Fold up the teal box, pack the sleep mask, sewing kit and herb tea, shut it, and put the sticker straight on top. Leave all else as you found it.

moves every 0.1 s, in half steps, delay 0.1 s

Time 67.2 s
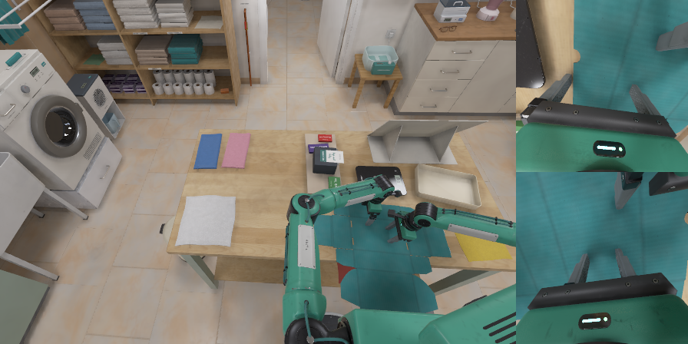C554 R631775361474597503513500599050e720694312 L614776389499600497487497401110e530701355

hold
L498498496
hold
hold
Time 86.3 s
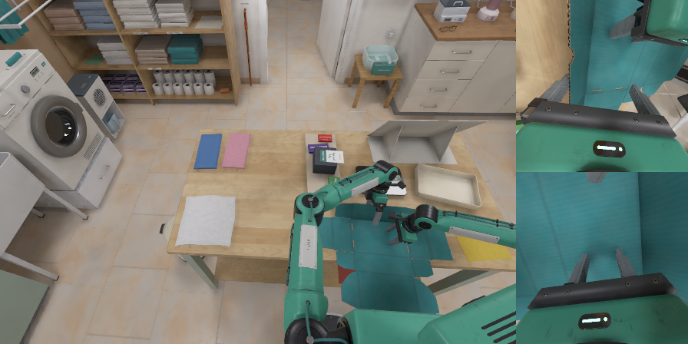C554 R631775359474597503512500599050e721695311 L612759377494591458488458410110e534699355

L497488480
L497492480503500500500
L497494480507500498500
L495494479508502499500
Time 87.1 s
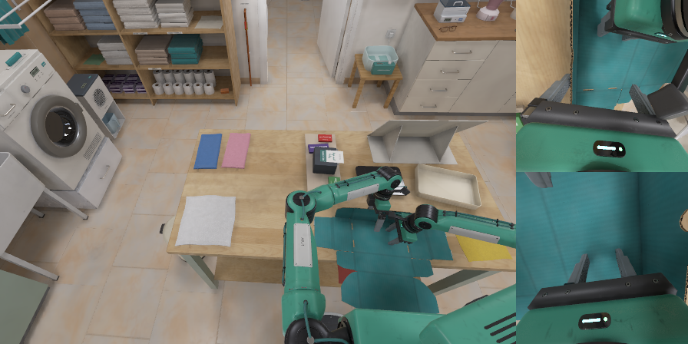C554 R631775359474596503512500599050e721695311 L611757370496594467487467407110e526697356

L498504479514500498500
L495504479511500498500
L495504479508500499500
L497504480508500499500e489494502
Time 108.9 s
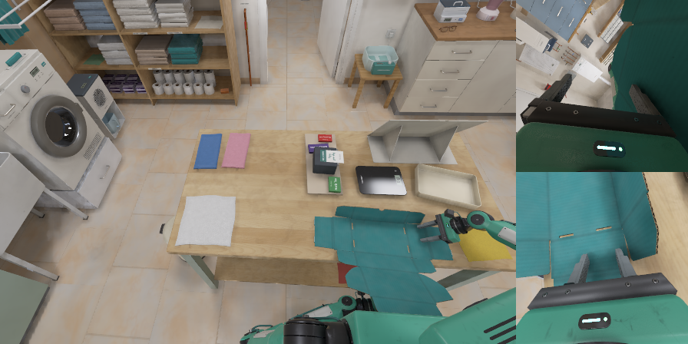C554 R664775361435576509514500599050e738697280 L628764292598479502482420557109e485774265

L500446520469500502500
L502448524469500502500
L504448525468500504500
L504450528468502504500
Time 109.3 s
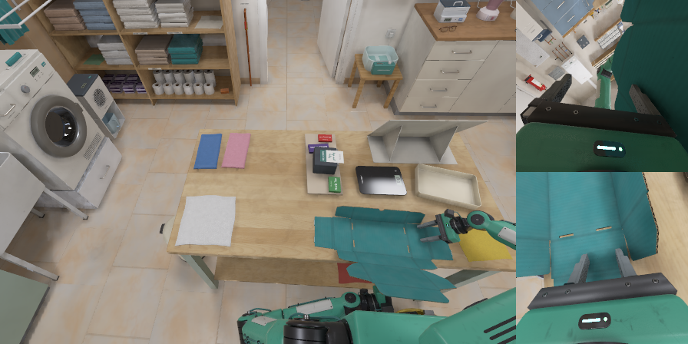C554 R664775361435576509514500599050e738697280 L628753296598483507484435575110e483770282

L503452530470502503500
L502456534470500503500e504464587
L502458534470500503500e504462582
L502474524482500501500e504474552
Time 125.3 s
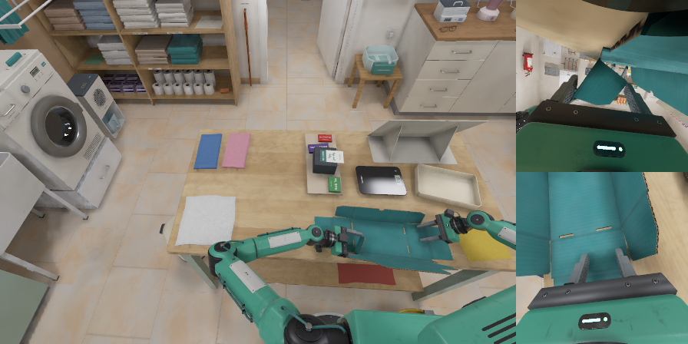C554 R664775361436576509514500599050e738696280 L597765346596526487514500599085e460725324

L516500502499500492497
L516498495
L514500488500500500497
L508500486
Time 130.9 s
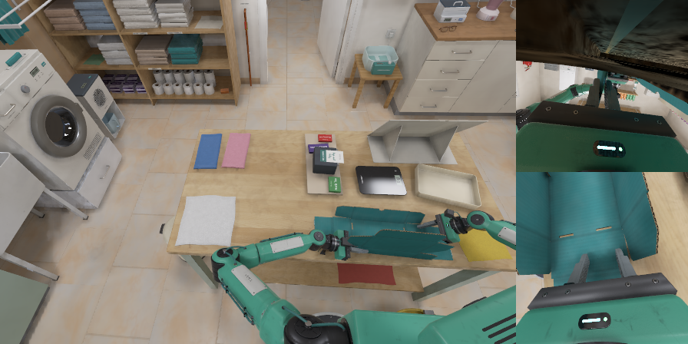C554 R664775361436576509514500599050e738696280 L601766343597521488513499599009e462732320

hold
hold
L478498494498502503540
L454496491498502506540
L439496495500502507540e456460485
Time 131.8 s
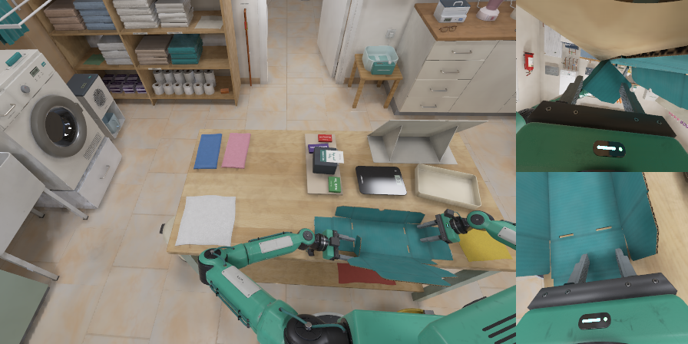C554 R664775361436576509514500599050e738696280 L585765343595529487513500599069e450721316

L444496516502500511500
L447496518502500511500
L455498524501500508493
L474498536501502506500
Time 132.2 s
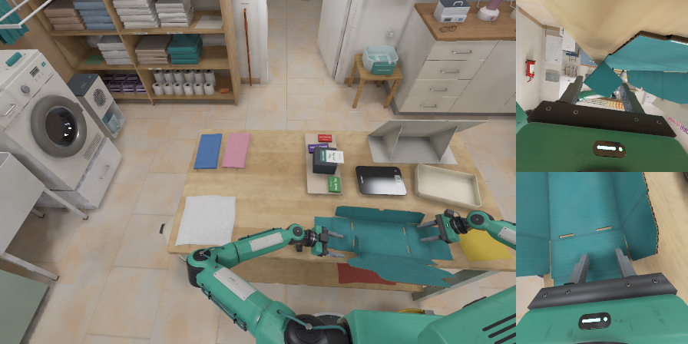C554 R664775361436576509514500599050e738696280 L575764346593536488513500599069e445715314

L492500549500504503492
L502500556500506503500
L502500556500506503494e525496533
L502498556500504503500
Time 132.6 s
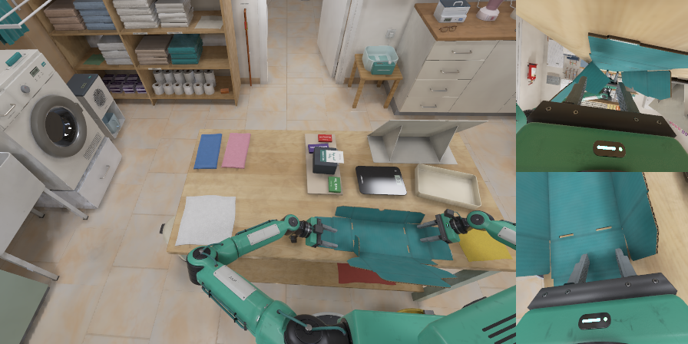C554 R664775361436576509514500599050e738696280 L571764356591538485516500599056e447714316

L500500557500504503493
L500500557500504503500
L500500557500504503494
L500500554500504503500
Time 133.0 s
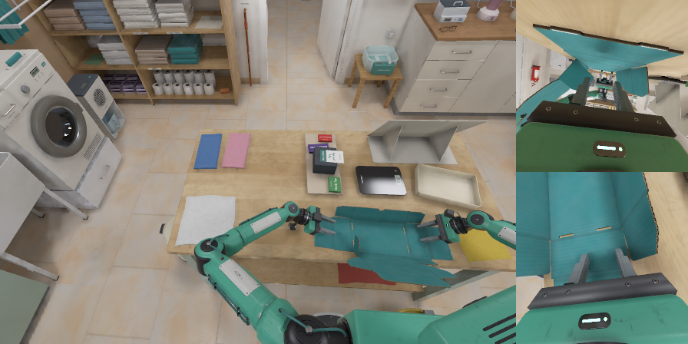C554 R664775361436576509514500599050e738696280 L572764369590540482520500598037e454714324

L500500554500504503494
L500500557500504503500
L502500556502504501500e537498534
L506502554502506501500
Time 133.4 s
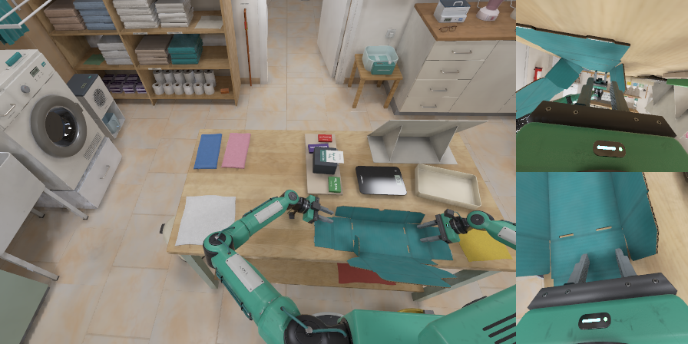C554 R664775361436576509514500599050e738696280 L571764380589542479523501597031e459715329

L510502554502510501500
L513504554502512501500
L515504551502512501503
L526504536500508500500e560520526
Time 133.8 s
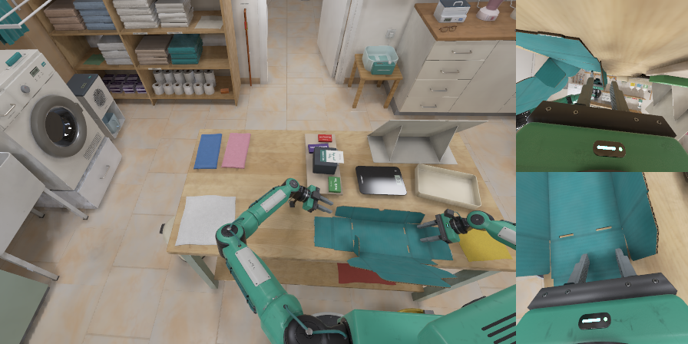C554 R664775361436576509514500599050e738696280 L573765392587542473529500596031e470715337

L536504521499504502500e553522519
L547504507499502502496e545514516
L550500502e538506515
L533500499
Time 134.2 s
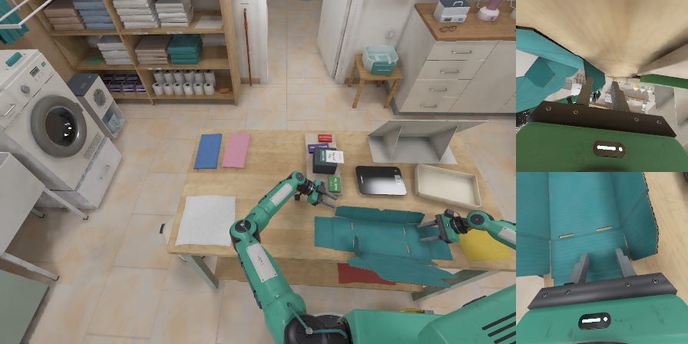C554 R664775361436576509514500599050e738696280 L582766397585542469534501594030e483719342

L513500499
hold
hold
hold
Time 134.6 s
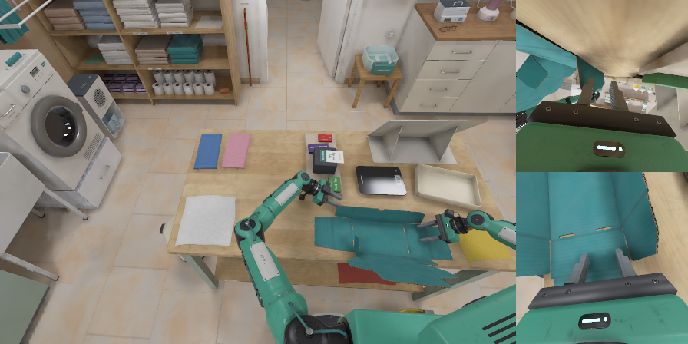C554 R664775361436576509514500599050e738696280 L585766397585543469534500594030e484719342

hold
L499498487500500500506
L500498476501500498516
L501498471
L504498471500500500514
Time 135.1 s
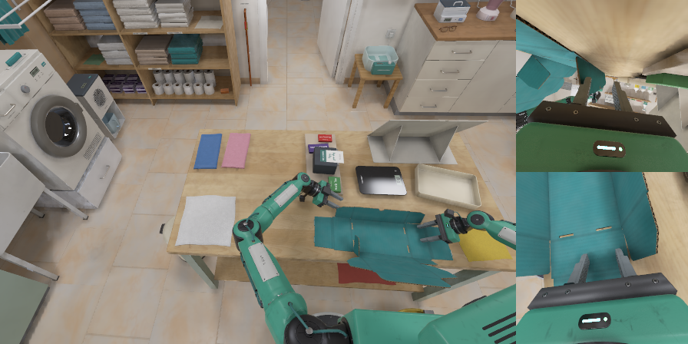C554 R664775361435576509514500599050e738696280 L585766394585542470534500594046e480719340

L507496470
L510496470500496500512
L512496474500492500500
L514496478500490500508
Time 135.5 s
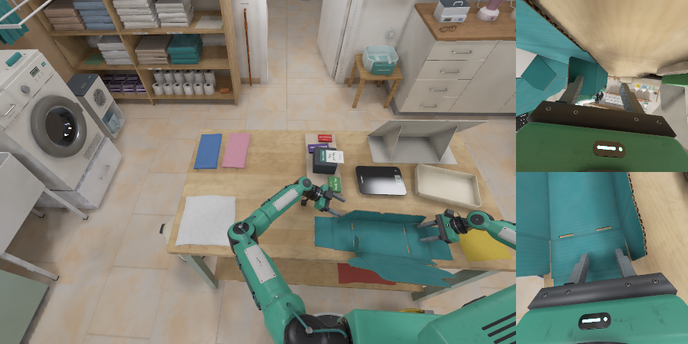C554 R664775361435576509514500599050e738696280 L586765388586543472531500595072e476720338

L520494480500486500500
L523496482498484499500e486496495
L525498483498488499500
L527498487500490500500
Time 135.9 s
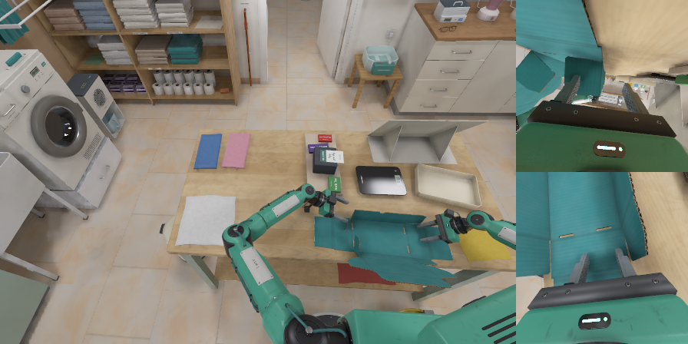C554 R664775361436576509514500599050e738696280 L590764384588542479523500597080e473719337

L528500488500490500500
L527500490500492500500
L529500491500494500500
L527500493500494500500
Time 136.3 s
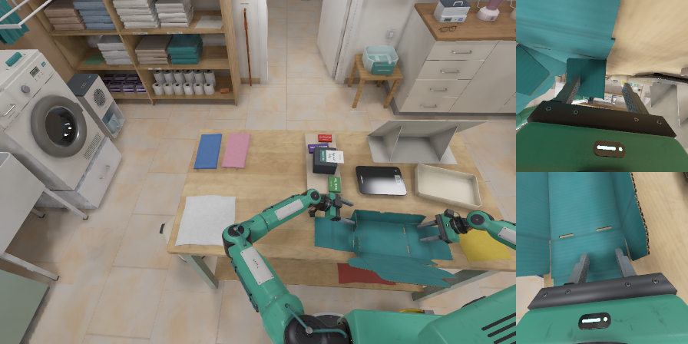C554 R664775361436576509514500599050e738696280 L596764382590542486516500599080e474719337

L518500496
L507500498
hold
hold
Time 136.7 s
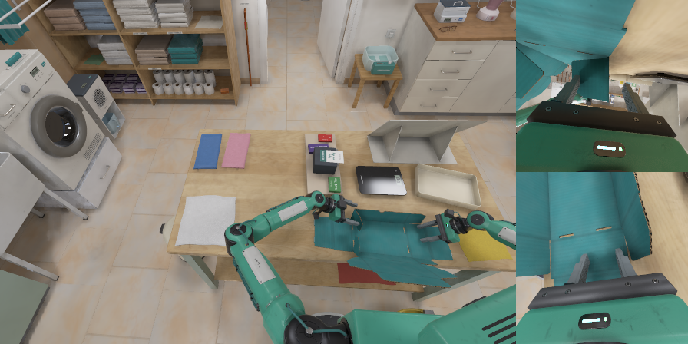C554 R664775361436576509514500599050e738696280 L599764381590542488514500599080e475719338

hold
L500500500
L500500500500500500490
L502500497
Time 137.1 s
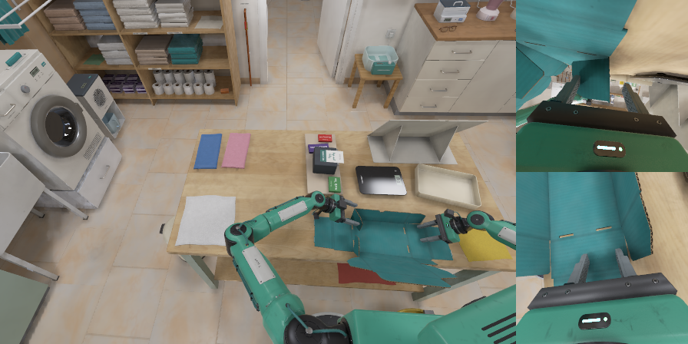C554 R664775361436576509514500599050e738696280 L599765381590542488514500599080e475719338

L507502490500500500482
L511502488
L510504490500498500491
L511502491
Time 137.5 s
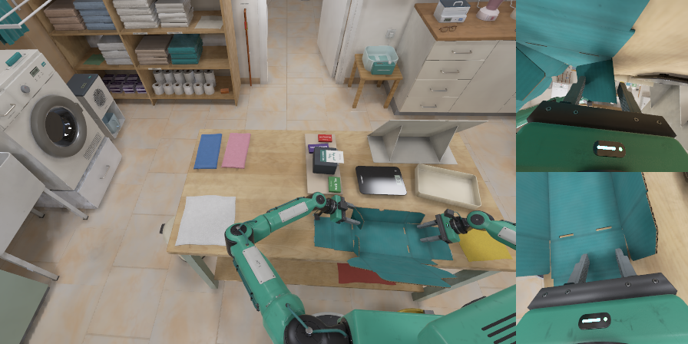C554 R664775361436576509514500599050e738696280 L601765379590542488514500599053e475720338

L511502491500500500491
L513502492
L513502492500500500490
L515502496
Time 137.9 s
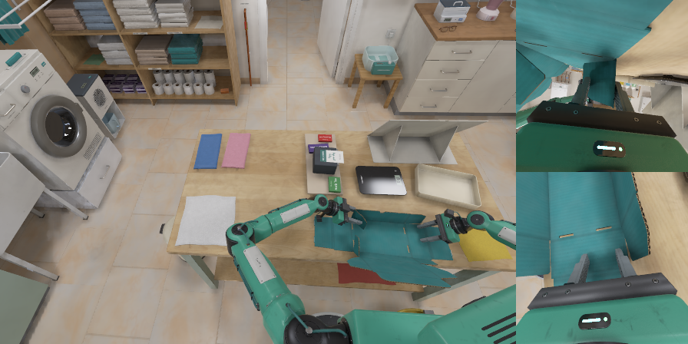C554 R664775361436576509514500599050e738696280 L603766378590542488513500599035e476720338

L514502501500500500487
L512502504
L511500505500500500490
L509500509500500500490
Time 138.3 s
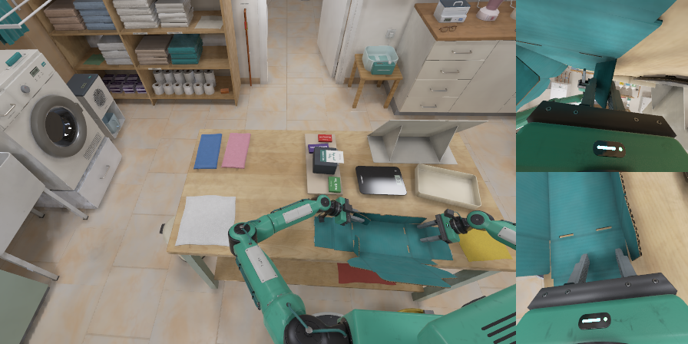C554 R664775361436576509514500599050e738696280 L605766379590542488513500599013e479721339

L505500511500500500497
L503500510
hold
hold
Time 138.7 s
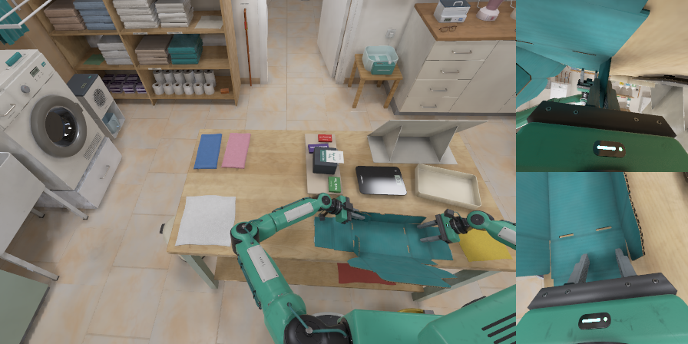C554 R664775361436576509513500599050e738696280 L606766380590542488514500599009e480721339

L502500501
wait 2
L483496507502500501540
L461492513502500501540e478488494
L444490516502498501540e465486487
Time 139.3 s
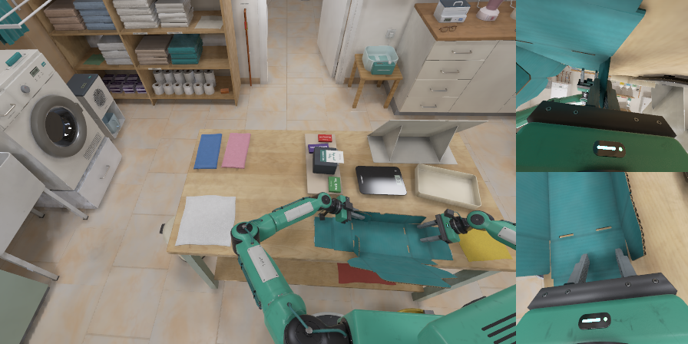C554 R664775361435576509513500599050e738696280 L604766381590542487515500599009e478720339

L439488512500498500540e460490483
L442484505500498497540e461494479
L447478498499500494540e460496476
L453474490499500492540
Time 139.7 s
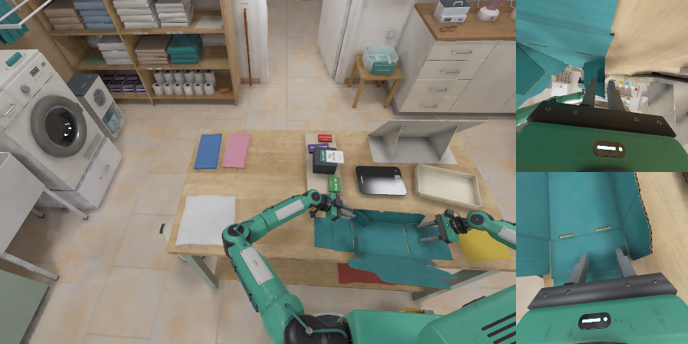C554 R664775361435576509513500599050e738696280 L593763383590541488513500599042e469718335

L459472485500500490536
L469468478498500489500
L481468471498500489500
L495470462499500492500
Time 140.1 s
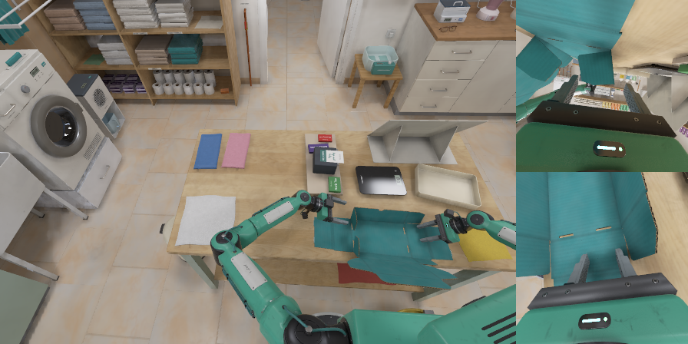C554 R664775361435576509513500599050e738696280 L585758380593535488513500599086e463719330

L506472455499500492500
L511470454499502492500
L511472454499502492505
L513472455499500492500
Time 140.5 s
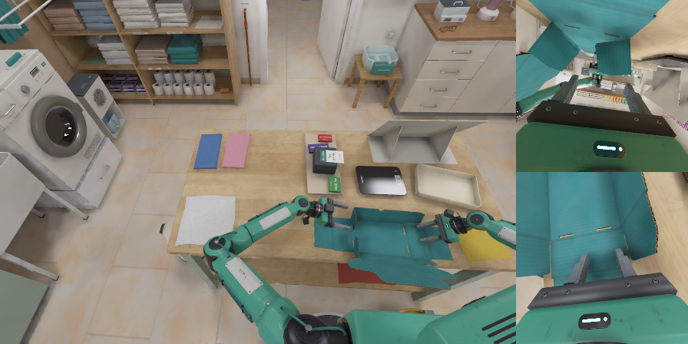C554 R664775361435576509513500599050e738696280 L585750370595529487513500599086e457719325

L516476457499500492500e491500491
L530488472499500494497
L545502486
L555508493
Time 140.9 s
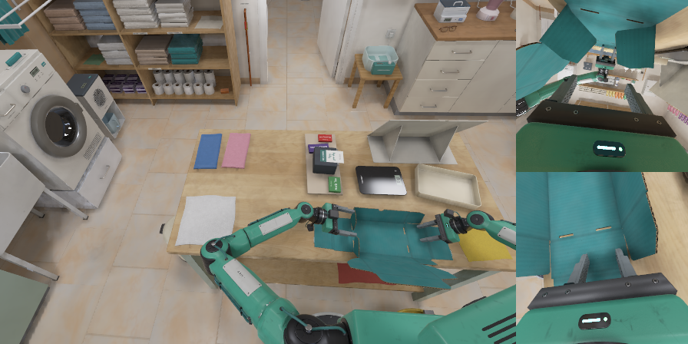C554 R664775361436576509513500599050e738696280 L590747363596524487513500599088e459720325

L551506495
L531504495
L511502498
hold
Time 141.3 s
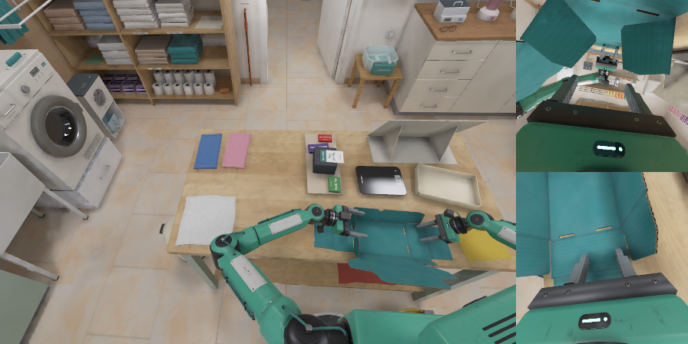C554 R664775361435576509513500599050e738696280 L599748362596524487513500599088e463721329

hold
L500504503499500494507
L499510504498500489500
L499514502498500486500
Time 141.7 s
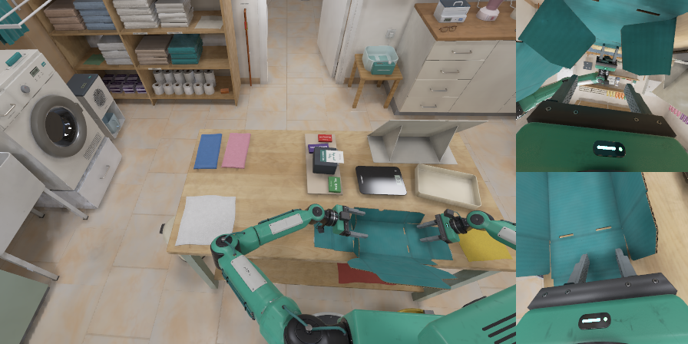C554 R664775361435576509513500599050e738696280 L599749362597523487513500599093e464723328

L500512500499500487489
L500510500500500490500
L500508500500500493487
L500508500
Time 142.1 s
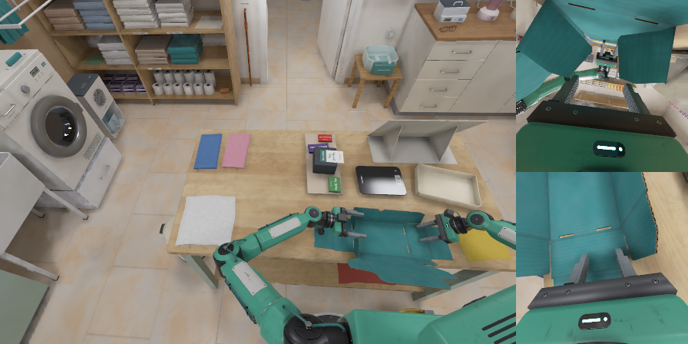C554 R664775361435576509513500599050e738696280 L599752362598513487514500599074e465732323

L501508498498500499488
L501506498
L500504500500500500487
L500504500
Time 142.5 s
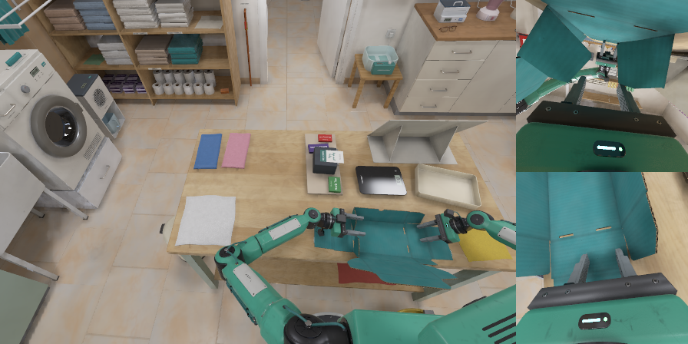C554 R664775361435576509513500599050e738696280 L599753362598512486514500599048e466733322

L500506500500500500488
L500508500
L500510500500500500489
L500510500
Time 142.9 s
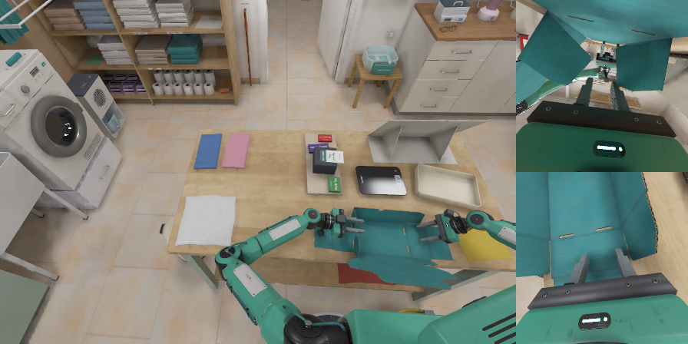C554 R664775361435576509513500599050e738696280 L599755363598512486514500599024e466734322

L500508500500500500490
L500506500
L501506498500500500495
L501506498
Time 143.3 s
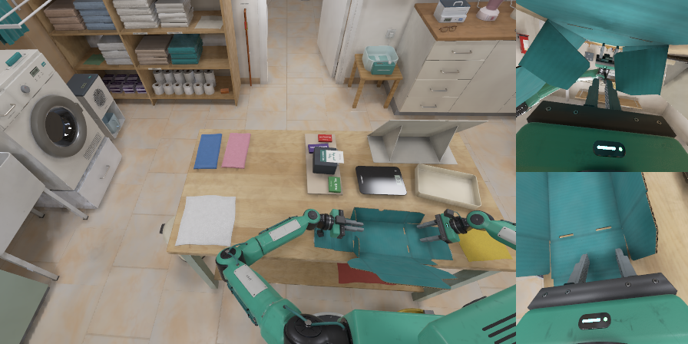C554 R664775361435576509513500599050e738696280 L599756363598512486514500599005e467735321

L501504498502500501495
L500502500
L500502500
hold
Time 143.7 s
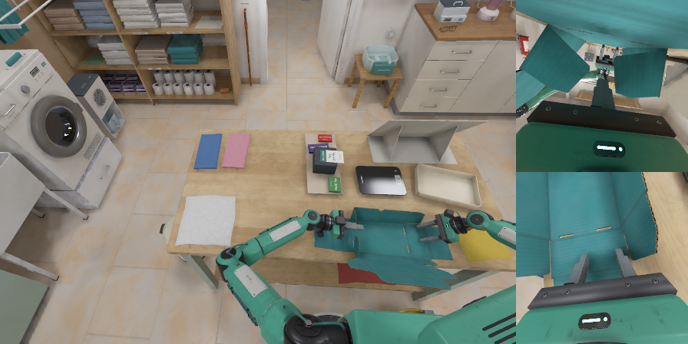C554 R664775361435576509513500599050e738696280 L599757362598512487514500599000e467736321

hold
hold
L504488498
L508476496500500500514
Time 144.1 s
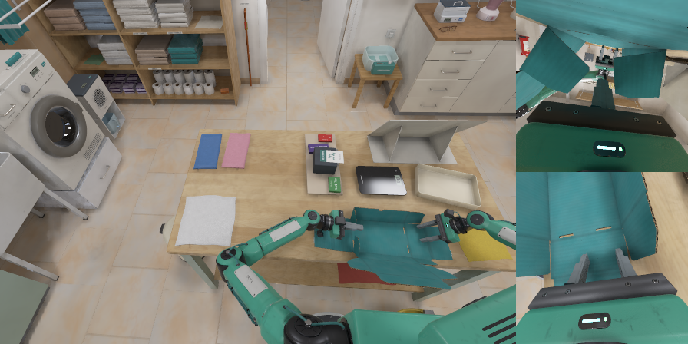C554 R664775361435576509513500599050e738696280 L599757362598512486514500599000e467735322

L510472497500500500507
L512476497498498499511
L515480493
L520482490500500500540
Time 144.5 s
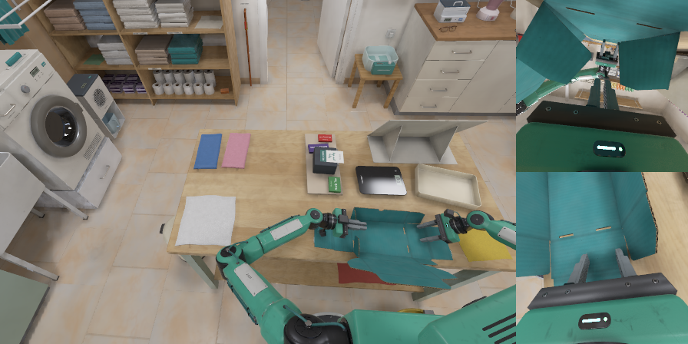C554 R664775361435576509513500599050e738696280 L601752362598512487513500599018e467734323

L518488486500500500540
L515492483500500500540
L505496489500500500540
L502496497500500500528
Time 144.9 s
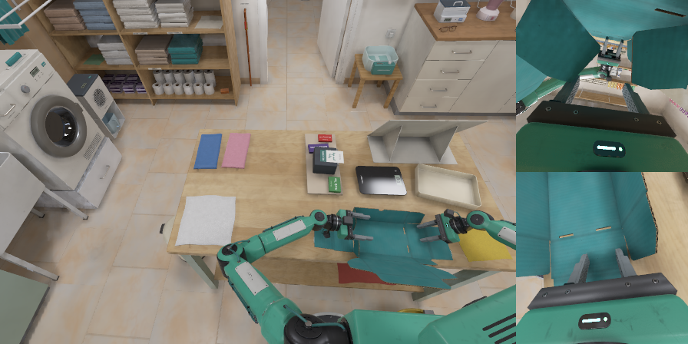C554 R664775361435576509513500599050e738696280 L604750359598512487513500599101e468733324

hold
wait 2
L500502500
L500506500
L500510500
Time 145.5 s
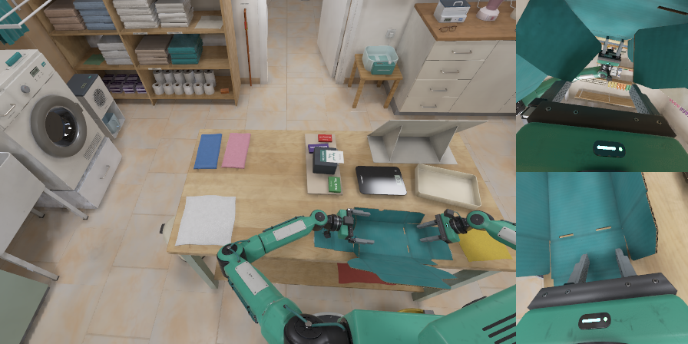C554 R664775361435576509513500599050e738696280 L604750359598512487513500599109e468733324

L500512500
L501510498
L501506498
L500502500
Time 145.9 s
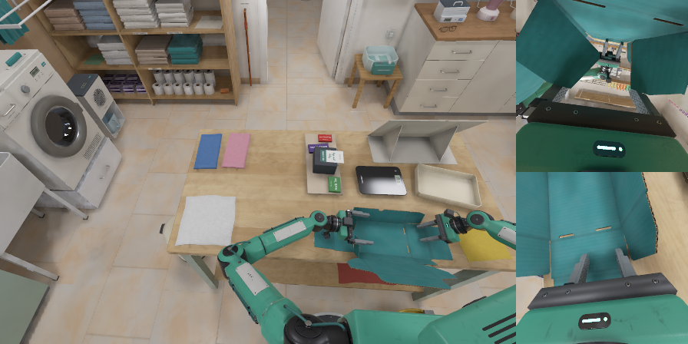C554 R664775361435576509513500599050e738696280 L604752359598512487513500599109e468734324

L499502504
L501502506500502500493
L502502507
L501502508500500500493
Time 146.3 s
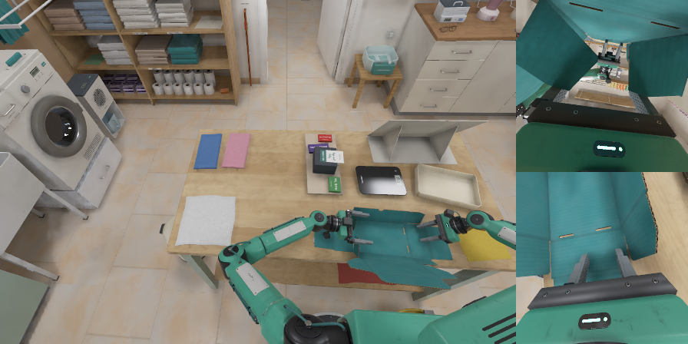C554 R664775361435576509513500599050e738696280 L605753360598512486514500599102e469735324

L501502508
L501504506502500501494
L501504506
L501504506500500500500
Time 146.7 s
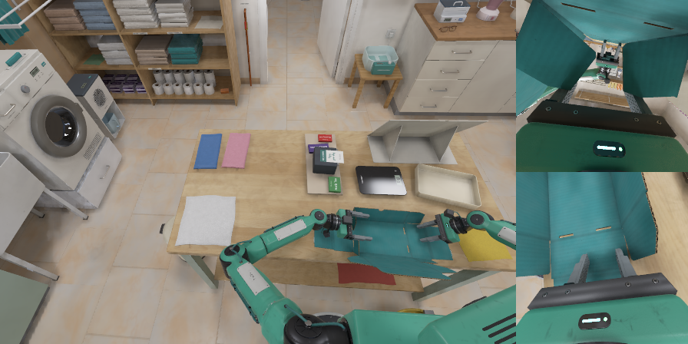C554 R664775361435576509513500599050e738696280 L605753361598512487514500599089e470735324

hold
hold
hold
L501502498500500500491
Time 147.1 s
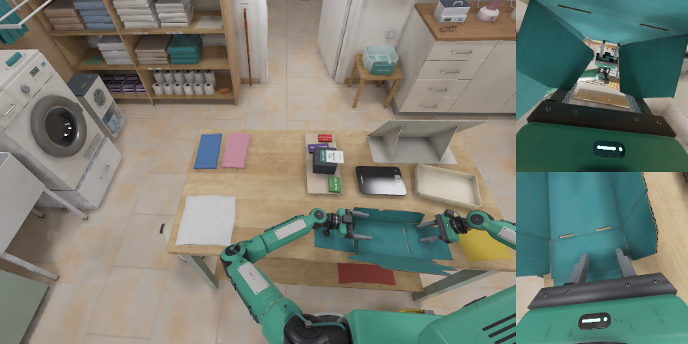C554 R664775361435576509513500599050e738696280 L605754362598512486514500599089e470735324

hold
L500500500
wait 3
L500502500
L500506503502500501496
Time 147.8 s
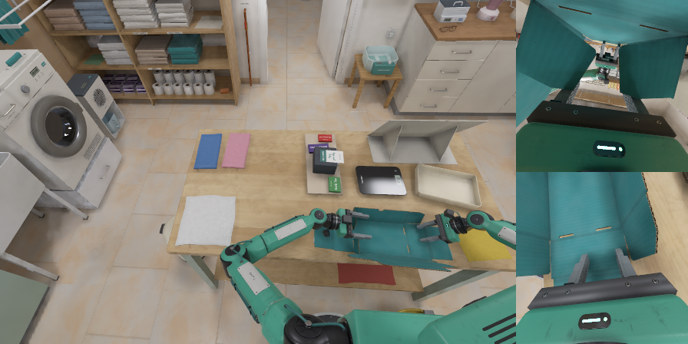C554 R664775361435576509513500599050e738696280 L605754362598512486514500599080e470735324

hold
L500506500501500498489
L501506498
L501508498500500500491
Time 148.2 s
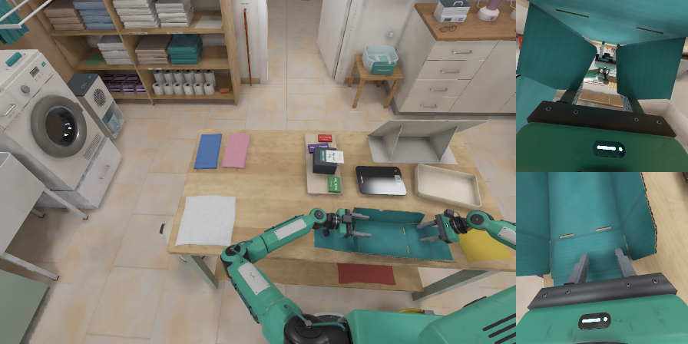C554 R664775361435576509513500599050e738696280 L605755362598512486514500599068e471736324

L501508496
L501508496500500500490
L501510496
L500508497500500500492
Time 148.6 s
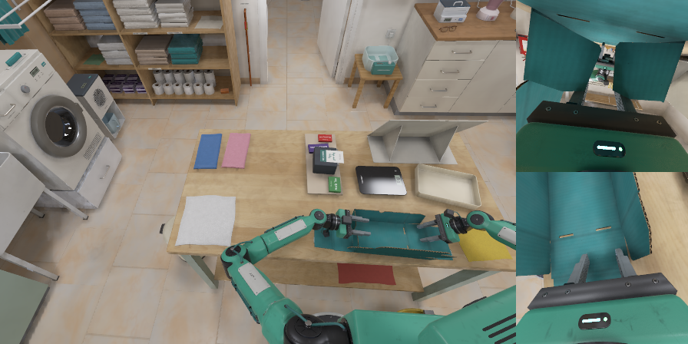C554 R664775361435576509513500599050e738696280 L605756362598512486514500599048e471736324

L500510497
L500508497500500500493
L500510497
L500508497498500499493
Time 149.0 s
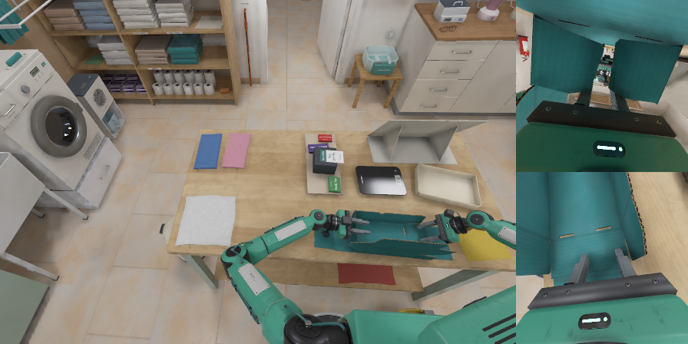C554 R664775361435576509513500599050e738696280 L605757362598513486514499599032e471737324

L501508496
L500508497500500500495
hold
L501506498
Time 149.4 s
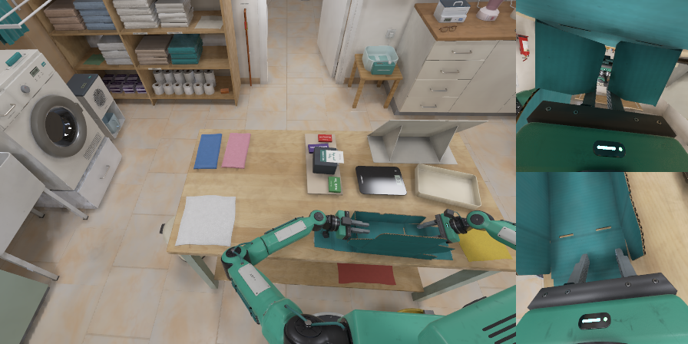C554 R664775361435576509513500599050e738696280 L605758362598513486514500599019e471737323

hold
hold
hold
L500506497500500500503
L500506497500500500503
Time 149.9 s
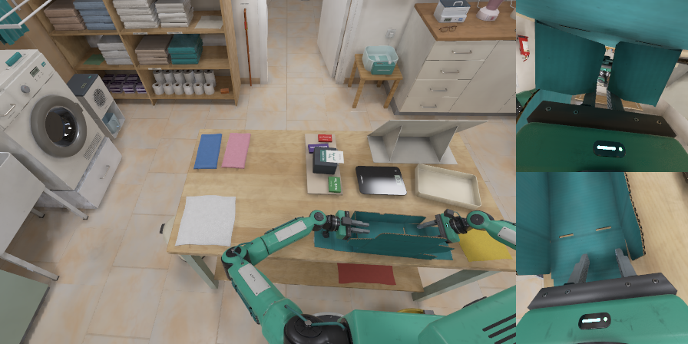C554 R664775361435576509513500599050e738696280 L605757362598513486514499599020e471737323

L500506497498500499496
hold
hold
hold
L500506500
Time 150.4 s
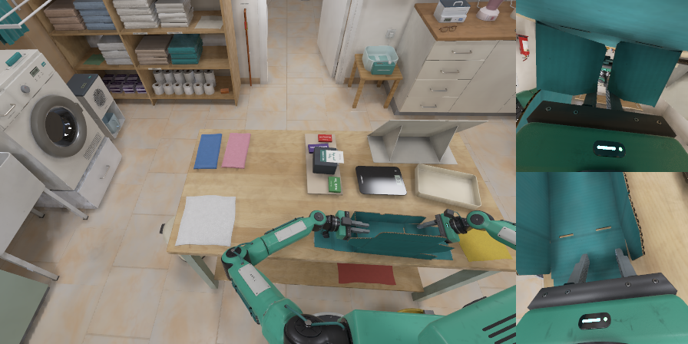C554 R664775361435576509513500599050e738696280 L605758362598512486514500599016e471738323

L500506500503500500500
L500508497
L500508497503498500500
hold
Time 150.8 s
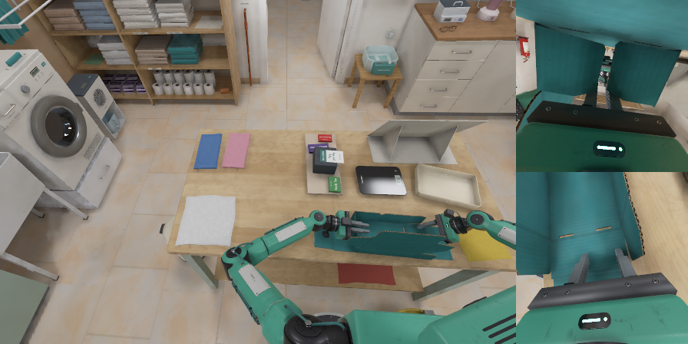C554 R664775361435576509513500599050e738696280 L605758362598513487513498599015e471738323

L501510498501500498500
L501510498501500498500
L501510498503500500500
L498512499
